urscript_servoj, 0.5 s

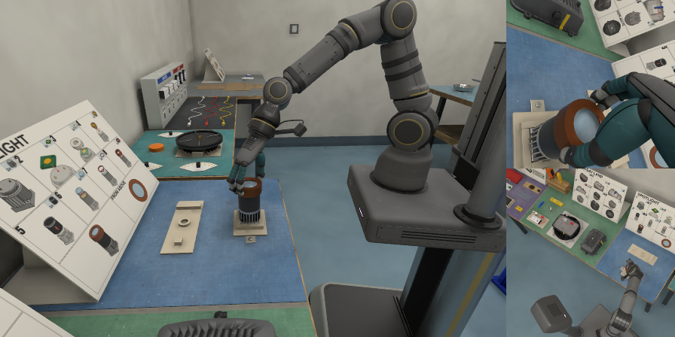R joints 30 18 50 114 20 26 -55, 458 187 933, 0 0 -100, 59 81 0, 53, tips 13 6 104, 18 72 105, 3 72 105. Torso joints 505. Base. Camera 377 730 1256, 12 -88 -45, -99 -13 0
servoj([0.5311, 0.3061, 0.8812, 1.9907, 0.3509, 0.4567, -0.9528])
rq_move(87)
set_thumb([0.013, 0.006, 0.104])
set_index([0.018, 0.072, 0.105])
set_middle([0.003, 0.072, 0.105])
set_torso([0.505])
set_base([0.000, 0.000, 0.0000])

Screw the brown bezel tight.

servoj([-0.1169, 0.1295, 0.3271, 2.0952, -0.3224, 0.2962, 0.3629])
rq_move(132)
set_thumb([0.013, 0.012, 0.104])
set_index([0.017, 0.068, 0.105])
set_middle([0.003, 0.069, 0.105])
set_base([0.000, 0.000, -0.0001])
